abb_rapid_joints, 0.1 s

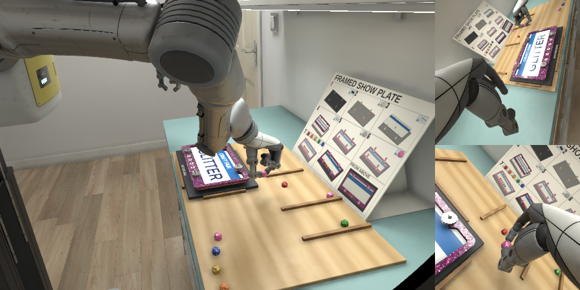R joints 78 48 -115 109 17 -43 103, 621 -103 69, 1 1 -100, 94 35 1, 3, tips 18 37 122, 19 66 123, 7 48 68, -11 46 61. L joints -20 97 2 137 83 -36 -2, 431 387 211, 0 0 -100, -71 71 0, 18, tips 16 -27 122, 17 -75 124, 7 -47 80, -11 -43 72. Torso joints 790. Base. Camera 364 -862 500, 17 91 -39, 98 -21 -7
T_ROB_R: MoveAbsJ [77.8,47.9,-114.7,108.9,16.6,-43.3,103.0], vmax, fine, tool0;
T_ROB_R: g_MoveTo 3.3;
T_ROB_R: Set_thumb [17.6,37.5,121.7];
T_ROB_R: Set_index [18.6,66.2,122.9];
T_ROB_R: Set_middle [7.2,47.8,67.9];
T_ROB_R: Set_ring [-10.7,46.0,60.5];
T_ROB_L: MoveAbsJ [-19.6,96.6,1.8,137.3,83.2,-36.4,-1.6], vmax, fine, tool0;
T_ROB_L: g_MoveTo 18.1;
T_ROB_L: Set_thumb [15.7,-26.5,122.1];
T_ROB_L: Set_index [17.4,-74.7,124.0];
T_ROB_L: Set_middle [6.5,-47.0,80.3];
T_ROB_L: Set_ring [-10.7,-43.1,71.6];
Set_torso [789.8];
Set_base [0.0,0.0,0.0];

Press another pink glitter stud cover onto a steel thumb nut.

T_ROB_R: MoveAbsJ [78.5,43.2,-114.1,112.3,17.3,-50.2,105.9], vmax, fine, tool0;
T_ROB_R: g_MoveTo 0.0;
T_ROB_R: Set_thumb [17.6,43.0,120.0];
T_ROB_R: Set_index [19.1,61.5,121.0];
T_ROB_R: Set_middle [7.2,47.8,67.8];
T_ROB_R: Set_ring [-10.7,46.0,60.4];
T_ROB_L: MoveAbsJ [-19.5,96.6,1.6,137.3,83.1,-36.3,-1.6], vmax, fine, tool0;
T_ROB_L: g_MoveTo 18.0;
T_ROB_L: Set_thumb [15.4,-26.7,122.0];
T_ROB_L: Set_index [16.6,-74.4,123.5];
T_ROB_L: Set_middle [6.5,-47.1,81.0];
T_ROB_L: Set_ring [-10.7,-43.1,71.7];
Set_base [-0.1,-0.1,0.0];
